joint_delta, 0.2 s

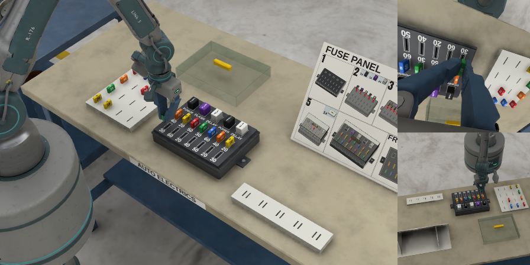R joints 29 34 125 7 22 -24, 414 -197 99, 0 5 -100, 18 98 5, 8. Torso joints 305. Base. Camera -553 -984 1221, 59 41 -70, 50 -86 -8

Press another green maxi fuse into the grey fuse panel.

R500508500494490505492 B500500500
